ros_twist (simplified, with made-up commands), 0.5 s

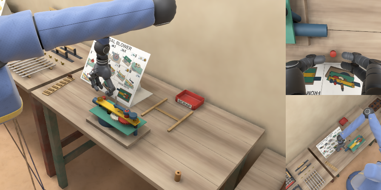R 618 -3 48, 0 4 -100, -12 99 4, 42, tips 0 -33 159, 15 31 160, -15 32 160. Base. Camera -59 -1086 889, 55 62 -56, 76 -65 4

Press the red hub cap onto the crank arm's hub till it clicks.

twist: {linear: {x: 0.001, y: -0.002, z: -0.038}, angular: {x: 0.00, y: 0.00, z: 0.00}}
gripper: {position: 0.037}
thumb: {thumb_x: 0.000, thumb_y: 0.005, thumb_z: -0.001}
index: {index_x: 0.000, index_y: -0.008, index_z: -0.001}
middle: {middle_x: 0.000, middle_y: -0.007, middle_z: -0.001}
cmd_vel: {linear: {x: 0.000, y: 0.000}, angular: {z: 0.000}}
